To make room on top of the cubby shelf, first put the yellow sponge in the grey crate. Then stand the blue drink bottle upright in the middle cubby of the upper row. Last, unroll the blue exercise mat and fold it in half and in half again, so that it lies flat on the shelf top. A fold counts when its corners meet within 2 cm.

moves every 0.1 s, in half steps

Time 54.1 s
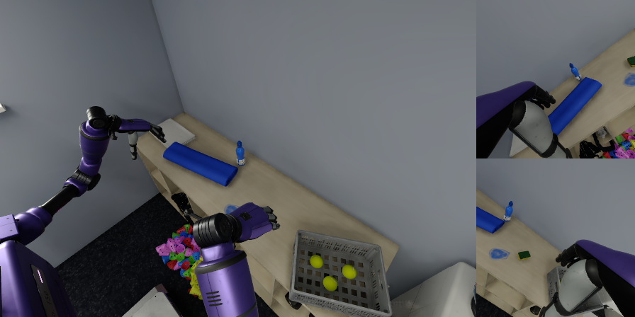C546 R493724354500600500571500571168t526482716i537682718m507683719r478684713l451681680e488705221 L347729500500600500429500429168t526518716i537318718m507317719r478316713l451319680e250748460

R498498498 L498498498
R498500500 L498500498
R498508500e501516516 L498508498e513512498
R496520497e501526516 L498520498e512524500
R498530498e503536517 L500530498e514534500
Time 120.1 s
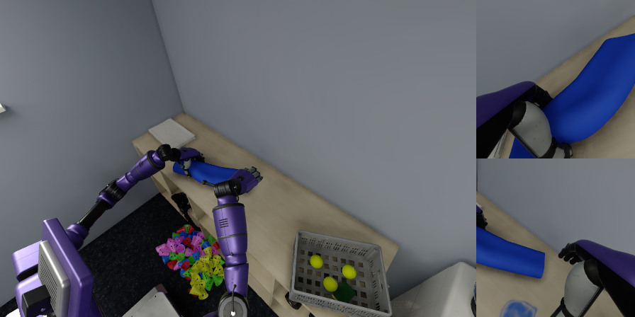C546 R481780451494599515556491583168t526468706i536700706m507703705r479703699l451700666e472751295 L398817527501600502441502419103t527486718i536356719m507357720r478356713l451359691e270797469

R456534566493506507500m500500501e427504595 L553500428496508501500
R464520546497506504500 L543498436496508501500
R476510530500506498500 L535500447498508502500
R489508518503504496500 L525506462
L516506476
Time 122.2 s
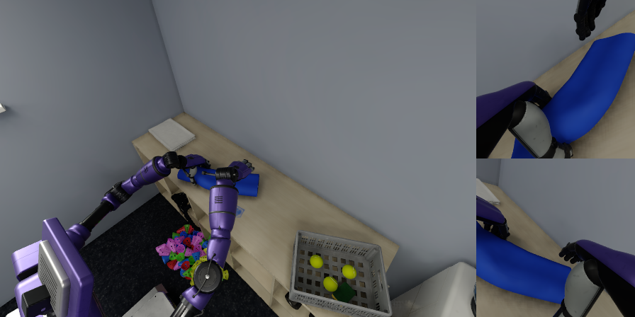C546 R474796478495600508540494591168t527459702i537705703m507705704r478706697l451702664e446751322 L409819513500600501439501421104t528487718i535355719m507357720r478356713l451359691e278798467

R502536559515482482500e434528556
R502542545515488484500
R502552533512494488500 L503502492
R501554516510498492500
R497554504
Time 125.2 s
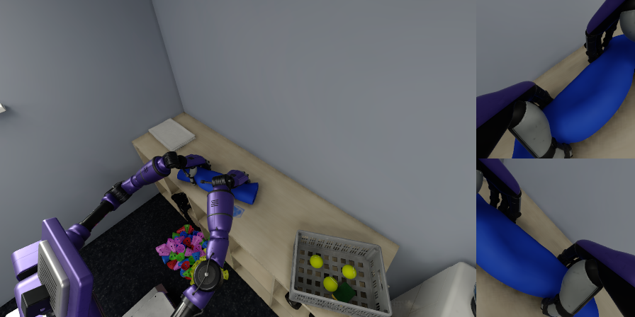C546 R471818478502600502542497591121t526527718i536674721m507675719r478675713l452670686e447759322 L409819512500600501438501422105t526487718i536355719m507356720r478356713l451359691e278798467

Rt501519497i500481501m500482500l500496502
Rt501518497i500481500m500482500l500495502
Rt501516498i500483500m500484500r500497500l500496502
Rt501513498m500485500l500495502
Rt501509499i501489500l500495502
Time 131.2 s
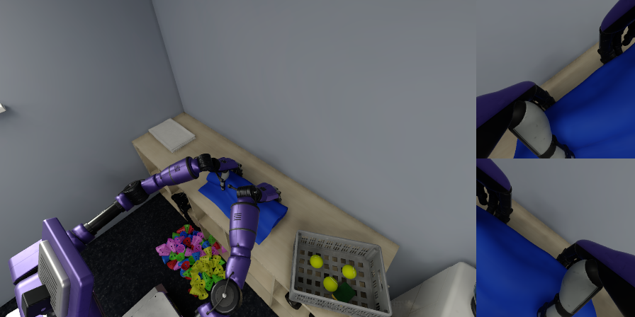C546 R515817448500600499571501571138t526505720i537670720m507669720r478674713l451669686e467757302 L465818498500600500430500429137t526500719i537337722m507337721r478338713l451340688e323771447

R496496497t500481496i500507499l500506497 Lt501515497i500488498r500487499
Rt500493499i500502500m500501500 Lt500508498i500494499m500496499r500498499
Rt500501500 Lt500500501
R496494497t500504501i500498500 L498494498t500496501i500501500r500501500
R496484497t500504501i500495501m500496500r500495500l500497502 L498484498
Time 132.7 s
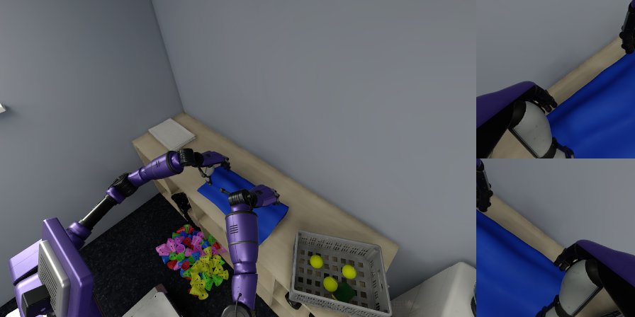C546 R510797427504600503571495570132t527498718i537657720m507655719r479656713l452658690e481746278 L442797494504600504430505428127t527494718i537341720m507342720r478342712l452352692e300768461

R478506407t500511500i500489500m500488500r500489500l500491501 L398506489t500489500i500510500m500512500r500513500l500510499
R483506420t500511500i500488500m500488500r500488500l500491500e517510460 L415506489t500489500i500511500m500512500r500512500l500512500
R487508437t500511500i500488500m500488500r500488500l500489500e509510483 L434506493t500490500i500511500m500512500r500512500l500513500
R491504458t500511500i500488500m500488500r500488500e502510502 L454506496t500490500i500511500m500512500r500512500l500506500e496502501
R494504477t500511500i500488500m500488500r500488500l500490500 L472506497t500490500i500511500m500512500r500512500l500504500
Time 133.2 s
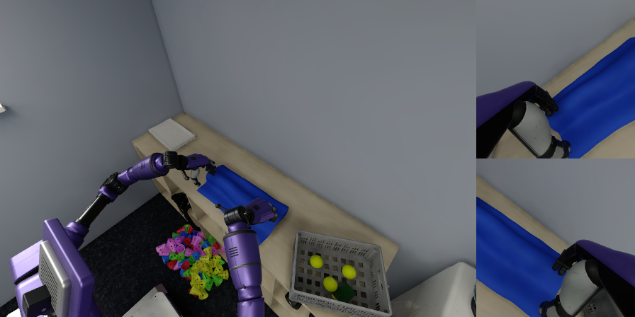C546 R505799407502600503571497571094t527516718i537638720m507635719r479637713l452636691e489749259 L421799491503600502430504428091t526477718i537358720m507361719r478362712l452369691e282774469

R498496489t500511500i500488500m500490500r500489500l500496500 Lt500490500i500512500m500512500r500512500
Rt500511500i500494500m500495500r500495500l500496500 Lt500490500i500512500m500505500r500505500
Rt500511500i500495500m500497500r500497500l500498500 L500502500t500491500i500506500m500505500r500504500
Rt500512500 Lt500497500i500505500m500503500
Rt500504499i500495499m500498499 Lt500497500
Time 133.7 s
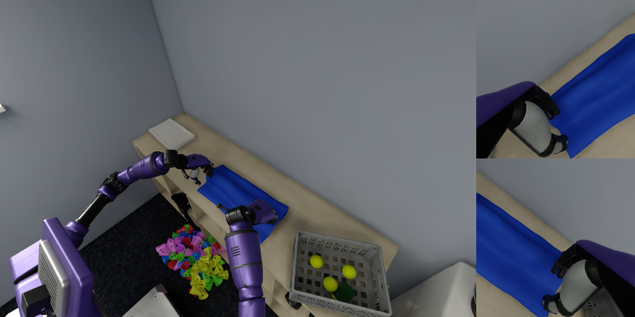C546 R505799406500600500570500571065t527534718i537626720m507625719r479627713l452630691e488748260 L420799491500600500430500429064t526463718i537373720m507374719r478373712l452370691e282773468

Rt500502500i500497500m500497500r499497500l500498500 Lt500498500i500504500r500503500l500503500
R498504498t500501500i500499500m500499500l500497500 L499506496t500495500i500503500m500503500
R497518495t500509499i500497500m500499500r500498500 L499518494t500494499i500505499
R495532493t500505500i500499500 L497534491t500499500i500501500m500502500
R494546489t500506499i500496499m500498499 L496544487t500499500
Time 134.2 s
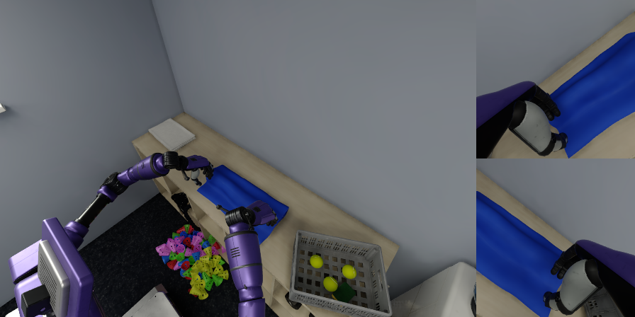C546 R505802405500600500570500571054t527542717i537622719m507623719r478624713l452627691e489750259 L420802490500600500430500429054t527458717i536379719m507377719r478376712l452373691e282775468

R490558486t500499500i500501500m500499500 L495558483t500501500
R491566484e506538499 L495566481
R491564484t499498501m500501501e506538501 L495564481
R492554488e503536505 L495556483e503534496
R493540491 L494544487
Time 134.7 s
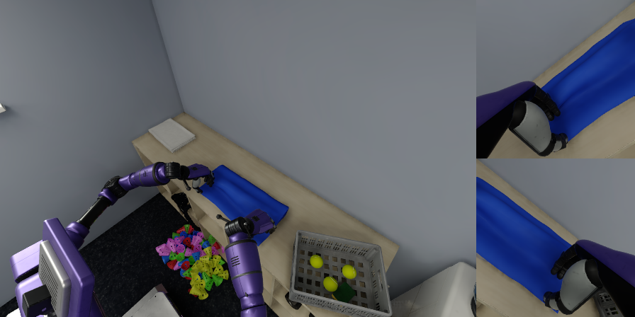C546 R503819402501600500571499571055t526541718i537622719m507623719r478624713l452627691e491758254 L419819486501600501430501429055t526459717i536378720m507377719r478376712l452373691e278785469

R495524493 L497524493
R497512493 L497516495
hold
hold
Rt500506500i500496500m500495500r500494500l500495500 L498508498t500496500i500506499m500504500r500504500l500505500
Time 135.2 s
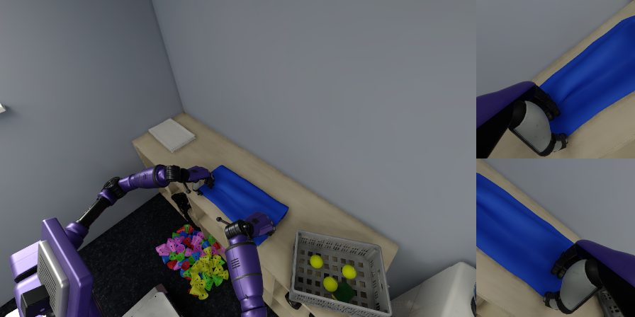C546 R502822401501600500570499571055t526541718i537622719m507623719r478624713l452627691e492759253 L419822485502600502430502429055t526459717i536378720m507377719r478376712l452373691e276787469

Li500506499
Rt500506500i500496500r500494500l500495500 Li500505500m500504500r500504500l500505500
Rt500505500i500495500m500495500r500494500l500495500 Lt500497500i500504500m500504500r500504500l500505500
Rt500505500m500495500r500494500l500495500 Lt500497500i500504500m500504500r500504500l500505500
Rt500506500i500495500m500495500r500494500l500494500 Lt500497500i500506500m500504500r500504500l500505500
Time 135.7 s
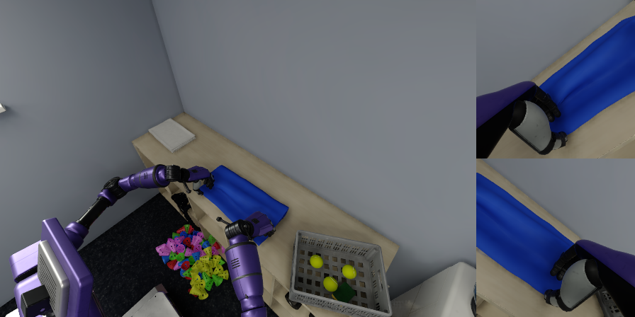C546 R503822401501600500570499571043t526548718i536616719m507617719r478614713l452619691e492759253 L419822485502600501430502429046t527454717i536382720m507383719r478383712l452381691e276787469

Rt500506499i500495500m500495500r500494500l500494500 Lt500496500i500501500m500504500r500504500l500505500
Rt500506499i500495500m500495500r500494500l500494500 Lt500496500m500504500r500504500l500505500
Rt500506500i500494500m500495500r500494500l500494500 Lt500496500m500505500r500504500l500505500
Ri500494500m500495500r500494500l500494500 Lt500496500m500505500r500504500l500505500
Rt500505500i500493500m500495500r500494500l500494500 Lt500496500m500505500r500504500l500505500
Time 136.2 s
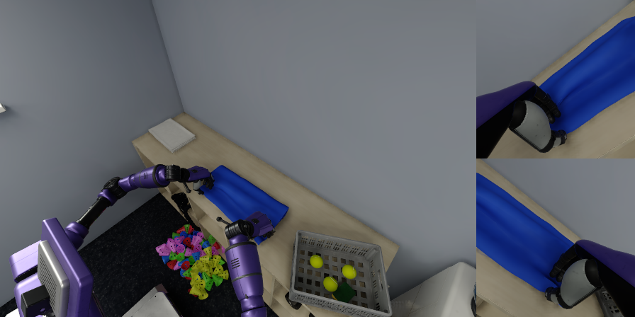C546 R503822401501600500570499571031t526554718i536611720m507611719r478604713l452609691e492759253 L419822485502600501430502429038t527450718i536383720m507388719r478389712l452389691e276787469

Rt500507499i500493499m500495499r500494500l500494500 Lt499496500m500505500r500504500l500505500
Rt500507499i500492499m500494500r500494500l500494500 Lt499495500m500501500r500504500l500505500
Rt500506499i500492499m500495500r500494500l500494500 Lt500495500r500504500l500505500
Rt500505500m500495500r500494500l500494500 Lt500495500r500504500l500505500
Rt500505500i500494500m500499500r500494500l500494500 Lt500495500r500504500l500505500
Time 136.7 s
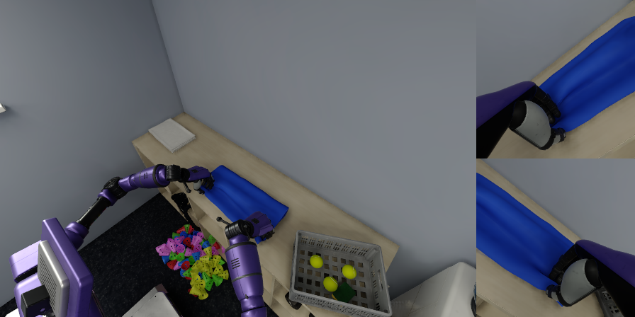C546 R503822401501600500570499571017t526560718i537602720m507605719r478594713l451599692e492759253 L419822485501600501430502429032t526444718i536383720m507389720r478396712l452397691e277786469

Rt500506500i500494500r500494499l501494500 Lt500495500r500504500l500505500
Rt500507500i500493500l501494499 Lt500494500r500504500l500505500
Rt500508499i500498499 Lt500494500r500504500l500505500
Rt500509499r500499500 Lt500494500r500504500l500505500
Rt500509499 Lt500494500r500504500l500505500
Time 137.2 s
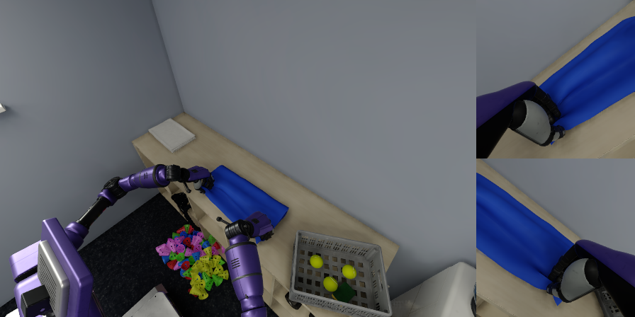C546 R503822401501600500570499571009t526566719i537599720m507605719r478589713l452592691e492759253 L419822485501600501430502429025t526437718i536383720m507389720r478402713l451406691e277786469

Rt501510497i500492498m500498499r500506500l500506500 Lt500493499r500505500
Rt502520493i499485496m500494498r500505500 Lt500493499r500505500
Rt503529489i499480494m500491497 Lt500493499r500505500
Rt503530488l500501500 Lr500506500
Ri499481494m500494498r500499500l500499500 Lt500495500
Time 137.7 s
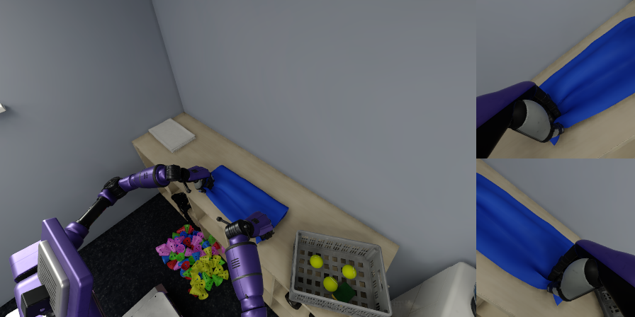C546 R503822401500600500571499571004t527568718i537597720m507601718r478594713l452598691e492759253 L419822485501600501430502429018t527430718i536383720m507389720r478408714l451409691e277786469

Ri498481493 Lt500495500r500504499
Lt500494500
Lt500491497i500506499m500504499r500483499l500480500
Lt501480493i500512498m500507498r500483499l500481500
Lt503472488i500517496m500510497r500487500l501486500
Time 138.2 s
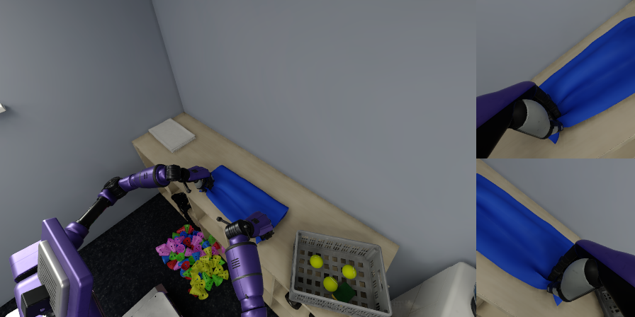C546 R503822401500600501571499571004t526568718i536597720m507600718r478593713l452596691e492759253 L419822485501600501430501429005t527421716i536386719m507392719r478397712l451393691e277786469

hold
hold
hold
hold
hold
R500496500 L500496500
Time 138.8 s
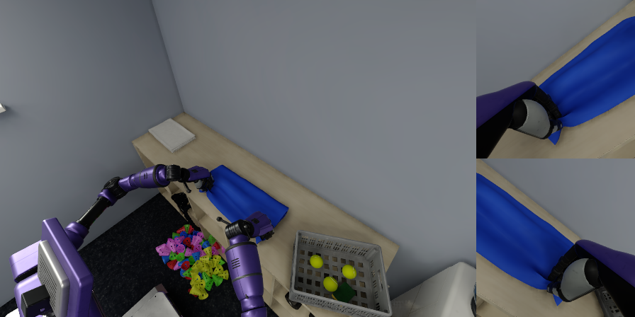C546 R503822401500600500571499571004t526568718i536597720m507600718r478593713l452596691e492759253 L419822485501600501430501429001t527418715i537389719m507393719r478394713l452391691e277787469

R504484503500500498500 L502484502500500502500
R509464508503500496500 L507464509502500498500
R512440512505500497500 L512440514505500495500
R517418517505500495500e489472529 L517418519505500495500e530466493
R521406520505500493500e487466530 L521406522507500493500e532458493
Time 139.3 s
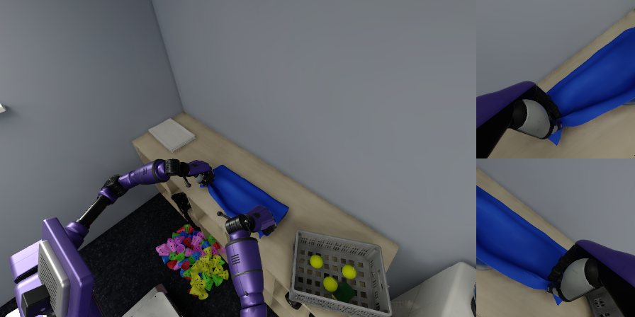C546 R507808405503600504570495571004t526568718i536597720m507599718r478593713l452596691e491754255 L423808489504600503430505429001t527418715i537389719m507393719r478394713l452391691e280781469

R525400521508500491500e486468532 L523398522510500492500
R525400521508500491500e486474534 L520398524510500492500
R525398521510500492500e486476532 L522396526510500492500
R525400521510500490500t503531489e486476534 L522400524510500490500
R527398523510500488500e484474534 L524398524510500488500e520486489
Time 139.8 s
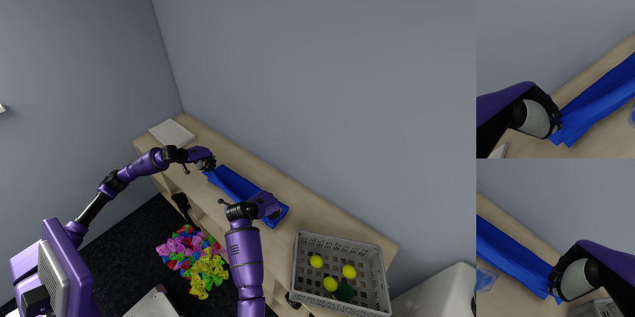C546 R515780412510599510570486570004t526569718i537597720m507600718r478593713l452596691e487743259 L430780497510599510430514430001t527418715i537389719m507393719r478394713l452391691e286766467

R526400525510502488500e482476535 L522400526510498488500e533470485
R528404527512502488500e484480536 L525406529512498488500e535464484
R531402530515500486500e482480531 L531400530517498485500e527464484
R530406525517500485500e487490530 L530404527517500483500
R533408532520500481500e487490528 L533410534518500481500
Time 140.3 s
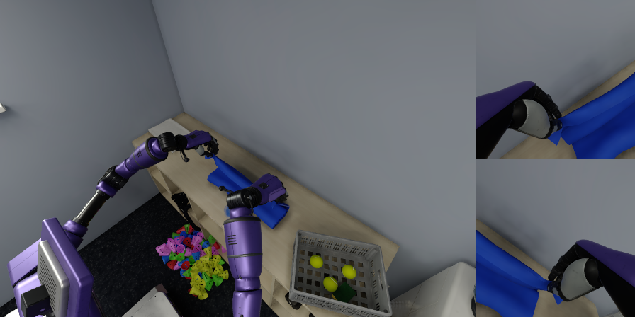C546 R524753421520596521567472568003t526569718i537598721m507600718r478593713l452596691e482734265 L439753506520596520432528432001t527418715i537388719m507392719r478394713l452391691e293754463

R537410535520502479500e485490528 L534412536520498481500
R535412534520502481500 L535412532520498479500
R535408534520500481500 L535408532520498477500
R535406530520502479500 L531408534520498479500
R533406530522502477500e484494534 L531408532522500479500
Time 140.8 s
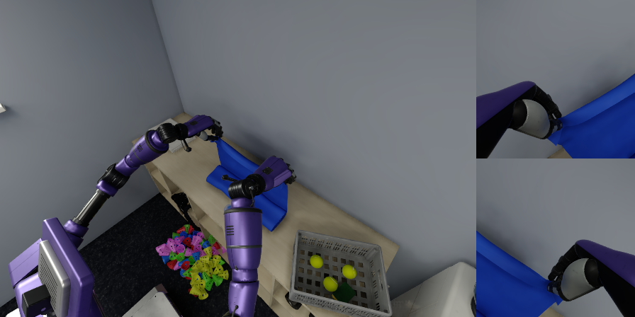C546 R534729433533588533562453563003t526570718i537599721m507601719r478593713l452596691e478728271 L449729517533588533437547438001t527417715i537388719m507392719r478394713l452391691e299745458

R532406528522502477500m500494497 L531406530522500477500
R528402525522500477500l500499500 L526402527522498475500e523492486
R525402522522502477500i499478492 L522402524522498475500m500508497e521494485
R521402518524502478500 L519402521522498475500e523496486
R517406517524500478500 L517406517522498477500e523498484
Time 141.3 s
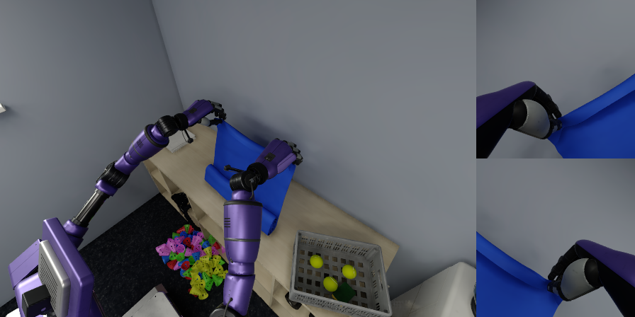C546 R543703441546575547553434553003t527571718i538599721m507601719r478593713l452595691e473722276 L458703526546576546446565447001t527417715i537388719m507392720r478394713l452391691e304738454

R516416511520502479500 L514414515520498477500e518502487
R511436508517502485500 L508432510518498481500
R507458509514500488500 L507458509513498486500
R507474505510500490500 L503474507508500489500
Rm501493497 L500484500
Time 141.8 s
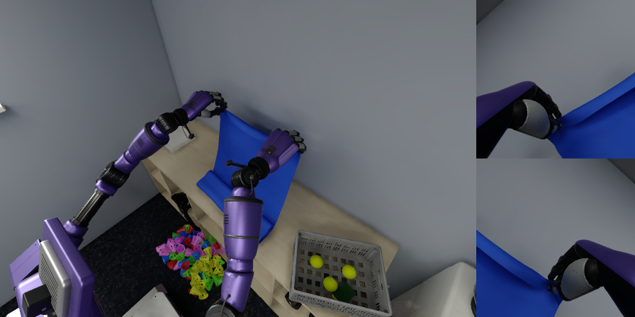C546 R547690444553566553546425547003t527571718i538600721m507601719r478593713l452595691e470720279 L461690529553566553453575453001t527417715i537388719m507391720r478394713l452391691e305734452

R497490495
hold
hold
L496498497502500498500
L496496497
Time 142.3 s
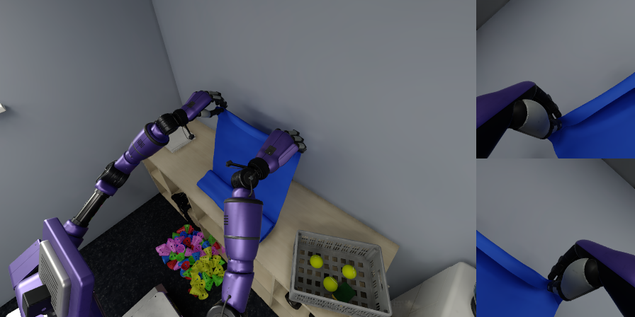C546 R546689444554565554546424546003t527571718i538600721m507601719r478593713l452595691e471721278 L461689529554565554454576454001t527417715i537388719m507391720r478394713l452391691e305735452

hold
hold
hold
hold
hold
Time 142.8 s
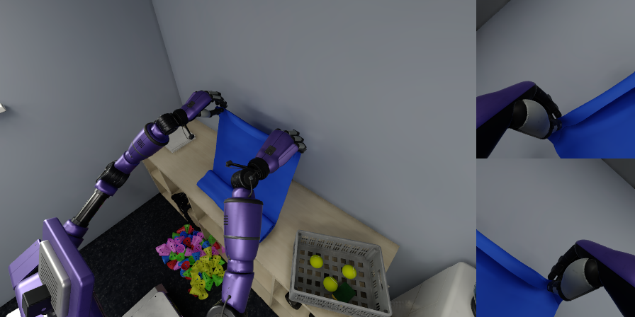C546 R546689444554565554546424546003t527571718i538600721m507601719r478593713l452595691e471721278 L461689529554565554454576454001t527417715i537388719m507391720r478394713l452391691e305735452

hold
hold
hold
hold
hold
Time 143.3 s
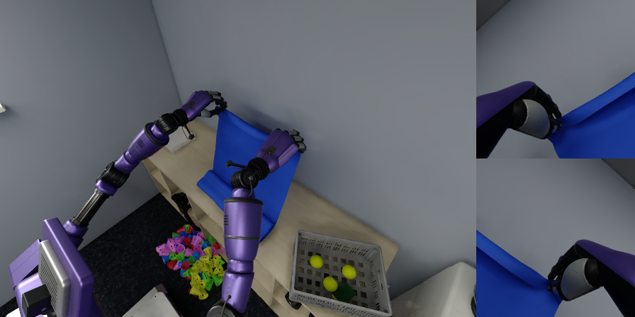C546 R546689444554565554546424546003t527571718i538600721m507601719r478593713l452595691e471721278 L461689529554565554454576454001t527417715i537388719m507391720r478394713l452391691e305735452

hold
hold
hold
hold
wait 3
R497494495
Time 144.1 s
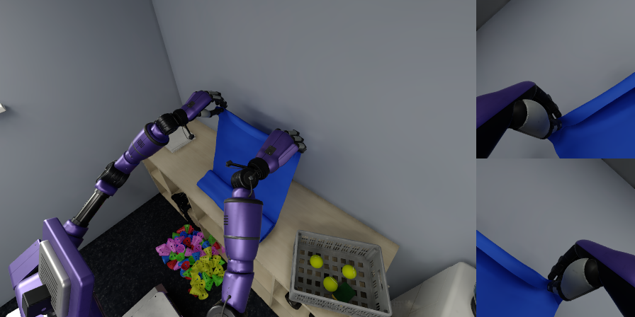C546 R546689444554565554546424546003t527571718i538600721m507601719r478593713l452595691e471721278 L461689529554565554454576454001t527417715i537388719m507391720r478394713l452391691e305736452

R497488495e491510529 L495488495e525504486
R495480495e490512533 L495480495e527502482
R493472495e488510536 L495470493e530494479
R495470493r500499500e487508538 L493468495e532490477
R499464496e483498538 L494464497e528482476
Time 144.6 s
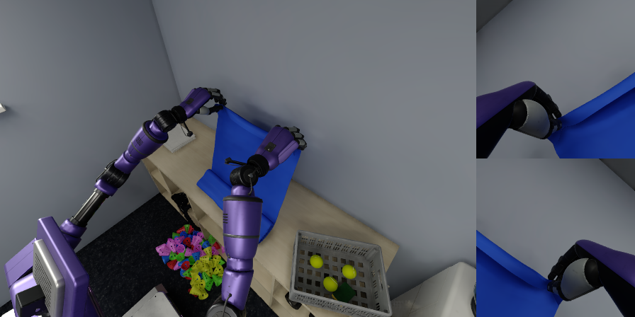C546 R546684444554565554546424546003t527571718i538600721m507601719r478593713l452595691e471720280 L461684528554565554454576454001t527417715i537388719m507391720r478394713l452391691e307733451

R497458495e479490537 L497458495e529476475
R495454495e477484537 L495452493e531470471
R495446495503502496500e476478534 L495446495502498498500e529462471
R497442495e473472538 L494440497e528454468
R495438495e469470541 L495438495e530450465
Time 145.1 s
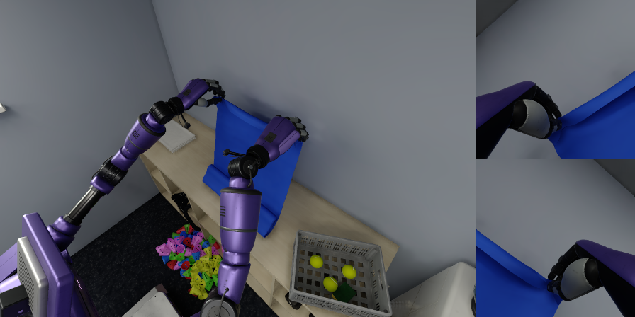C546 R546670443554565554546424546003t527571718i538600721m507601719r478592713l452595691e467712283 L461670528554565554454576454001t527417715i537388719m507391720r478394713l452391691e309723446

R495444495e469470539 L497442495e530454467
R495452495e474470534 L494450497e525460472
R497458495e476472530 L495456495e522462475
R496454497e474470532 L497456495e521460475
R495454495e472466534 L495454495e523456473
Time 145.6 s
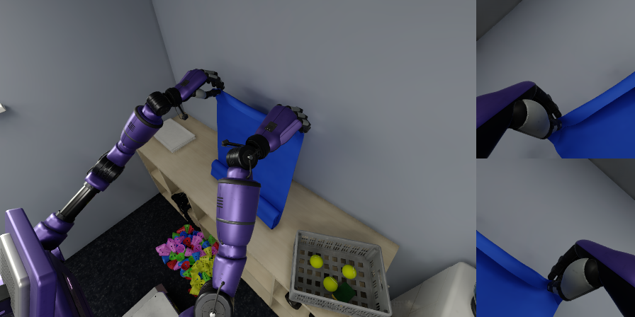C546 R546659444554565554546424546003t527571718i538600721m507601719r478592713l452595691e463701286 L461659528554565554454576454001t527417715i537388719m507391720r478394713l452391691e311711442

R495454495e472468532 L493452495e523456472
R495454493e470468533 L493452495e525456470
R497460495e472470534 L497458495e525460472
R496460497e472468534 L499460496e523456472
R494458497e472464532 L499458496e521454473
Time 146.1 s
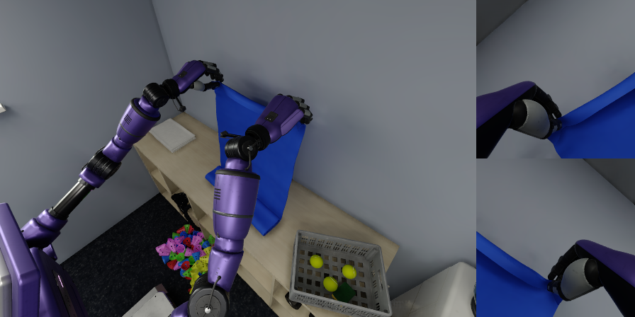C546 R546647444554564554546423546003t527571718i538600721m507601719r478592713l452595691e461692287 L461647528554564554454577455001t527417715i537388719m507391720r478394713l452391691e312700439

R493456495e470462531 L493454495e521452471
R493452493e468460535 L491450494e524450470
R495452495e468458535 L494454497e524448470
R495454495e466456535 L496456497e524446468
R495460495e468462533 L495458495e524452470
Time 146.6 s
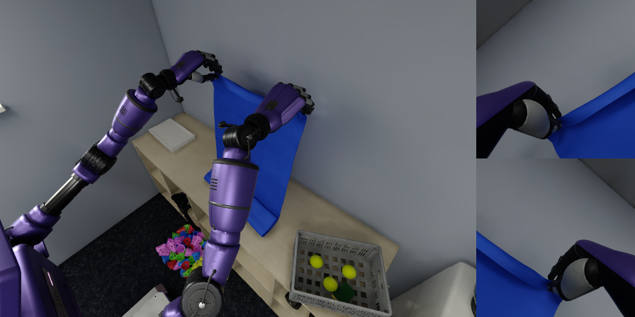C546 R546635444554565554546424546003t527571718i538600721m507601719r478592713l452595691e458681288 L461636529554565554454576454001t527417715i537388719m507391720r478394713l452391691e313688436

R495460493e468462535 L493456493e524452470
R495460493e468464533 L493460493e523454472
R493462495e468464533 L495464493e523454472
R493464495500500498500e468466533 L495466495500500498500e523456472
R495462495e468462533 L495462495e523452472
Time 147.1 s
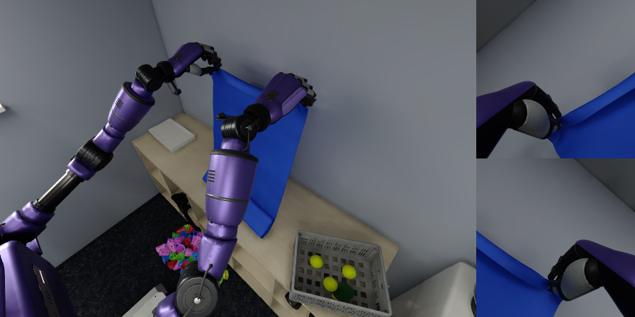C546 R546626444554564554545424546003t527571718i538600721m507601719r478592713l452595691e456672289 L461627529554565554454576454001t527417715i537388719m507391720r478394713l452391691e313678434

R495460493e468458533 L493458495e524448470
R495460493e466458533 L493458493e524446468
R495458493e466456533 L495458493e524444468
R495456493e464452534 L495456495e524440468
R493458495e464454534 L495458495e524442468
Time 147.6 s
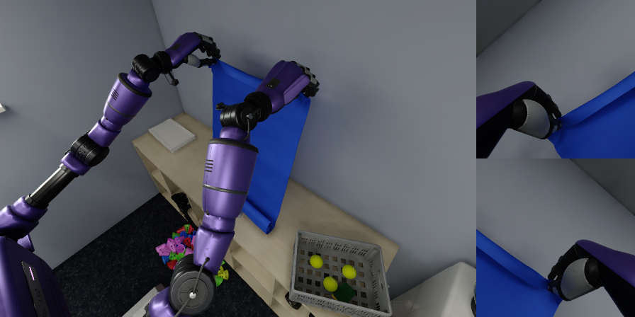C546 R546616444554565554545424546003t527571718i538600721m507601719r478592713l452595691e454662290 L461616529554565554454576454001t527417715i537388719m507391720r478394713l452391691e314668432

R491460494e462454534 L493458495e524442466
R493464495e464458532 L493464493e524448470
R495468493500500500500e464458534 L495468495e524450470
R497466493e466456533 L495466495e524448470
R495458495e464450532 L493456495e524438468
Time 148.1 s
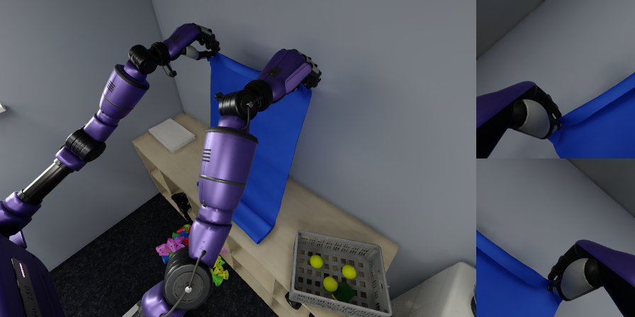C546 R547607444554565554546424546003t527571718i538600721m507601719r478592713l452595691e452653291 L461607529554565554454576454001t527417715i537388719m507391720r478394713l452391691e315659431

R491454492e464446532 L491452492e522434465
R489454492e462448532 L491454492e522434465
R493458493e460448534 L493458495e524436466
R495462495e462446534 L495458495e524436466
R495462495e462446532 L495460495e524436466
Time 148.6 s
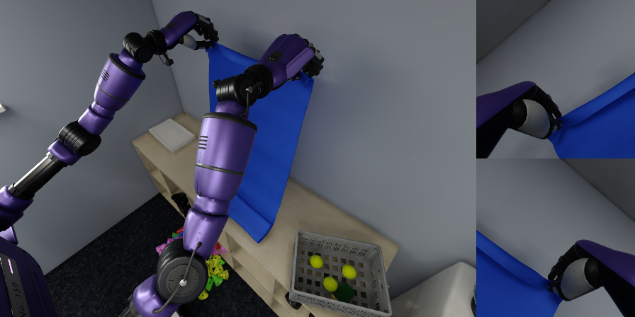C546 R546597444553565554546424546003t527571718i538600721m507601719r478592713l452595691e451643292 L461597529554565554454576454001t527417715i537388719m507391720r478394713l452391691e315648429

R493462493e462450534 L493462493e524440466
R492462490e464452532 L492462490e522444469
R491468492e469458529 L493470491e521448471
R495478493e473466528 L493478495e521456473
R497486495e469470529 L495484495e523462473
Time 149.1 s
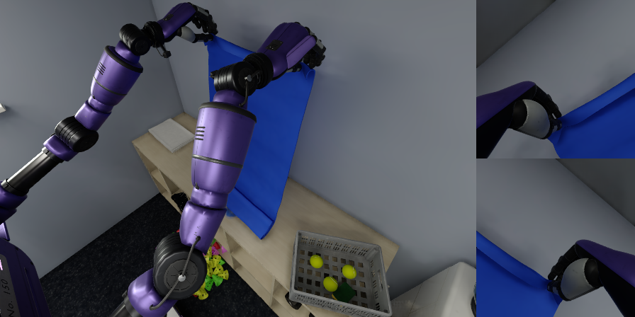C546 R546589444554565554546424546003t527571718i538600721m507601719r478592713l452595691e451637294 L461589529554564554455576454001t527417715i537388719m507391720r478394713l452391691e316641429

Re466476531 L495492495500500500500e520466467
hold
hold
hold
hold
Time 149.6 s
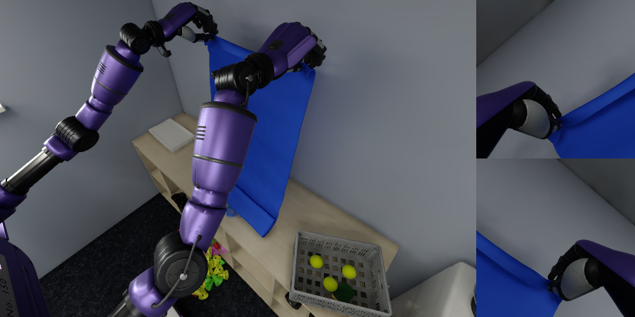C546 R547589444554565554546424546003t527571718i538600721m507601719r478592713l452595691e450637294 L461590529554565554454576454001t527417715i537388719m507391720r478394713l452391691e317641428

hold
hold
hold
R493492493
R491486492e465468528 L491486494e519464471
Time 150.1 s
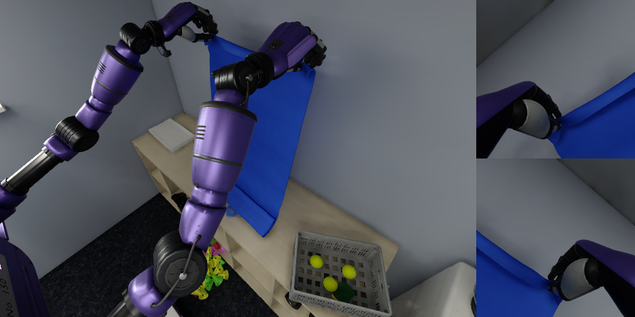C546 R547589444554565554546424546003t527571718i538600721m507601719r478592713l452595691e450637294 L461589529554565554454576454001t527417715i537388719m507391720r478394713l452391691e317641428

R491474492e462462530 L491474492e522454469
R489462492e462450530 L493462491e520440469
R490454490e460436530 L494452489e520428467
R492446490e459424527 L492444490e520418465
R493440493e453410526 L492438490e519406461
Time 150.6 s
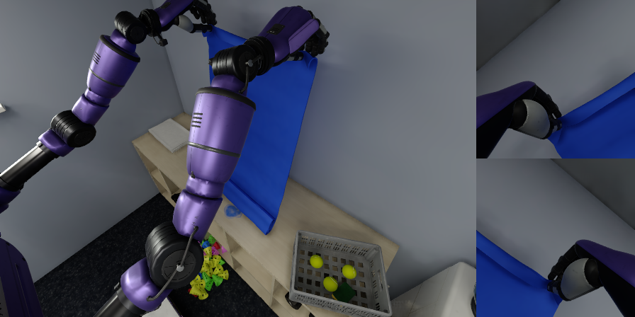C546 R547578444553565554546424546003t527571718i538600721m507601719r478592713l452595691e448630297 L461578529554565553454576454001t527417715i537388719m507391720r478394713l452391691e319632427

R493442493e455410525 L493442493e517406462
R491450492e462422522 L491448492e513418470
R491450492e466426521 L491452492e513422472
R493452493e466426519 L493452493e513422474
R491452492e466424519 L495454493e511420473
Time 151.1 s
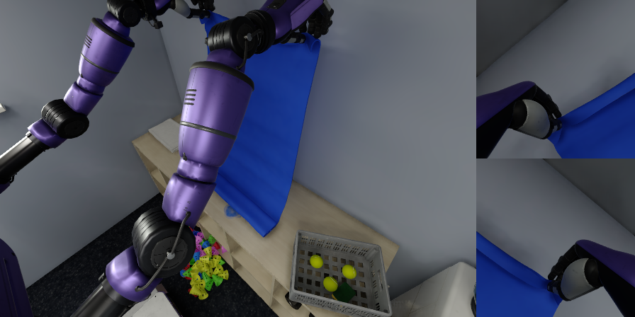C546 R547565444553565554546424546003t527571718i538600721m507601719r478592713l452595691e446616299 L461565529554565554454576454001t527417715i537388719m507391720r478394713l452391691e320619425

R491452492e469424517 L493452493e511422473
R489446492502500498500e467418517 L491446492e511416471
R487442492e465414516 L490442490e509412471
R487442492e465414516 L490444490502500498500e509412473
R487446492e467418515 L492448490e508418475
